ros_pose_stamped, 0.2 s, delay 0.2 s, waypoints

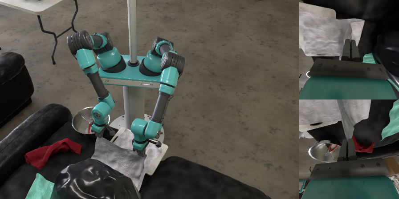R 623 -103 763, 7 -15 -99, 93 -34 12, 2. L 728 166 767, 15 5 -99, 93 -35 13, 2. Camera 1647 305 2057, -72 -8 -69, -12 99 1
right_pose: {position: {x: 0.6230, y: -0.1026, z: 0.7628}, orientation: {x: 0.820, y: 0.567, z: -0.013, w: 0.080}}
right_gripper: {position: 0.0019}
left_pose: {position: {x: 0.7280, y: 0.1660, z: 0.7671}, orientation: {x: 0.819, y: 0.569, z: 0.077, w: 0.024}}
left_gripper: {position: 0.0020}

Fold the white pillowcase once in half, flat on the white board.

right_pose: {position: {x: 0.5432, y: -0.0760, z: 0.6730}, orientation: {x: 0.820, y: 0.567, z: -0.005, w: 0.079}}
right_gripper: {position: 0.0000}
left_pose: {position: {x: 0.6487, y: 0.1927, z: 0.6761}, orientation: {x: 0.819, y: 0.569, z: 0.069, w: -0.005}}
left_gripper: {position: 0.0000}
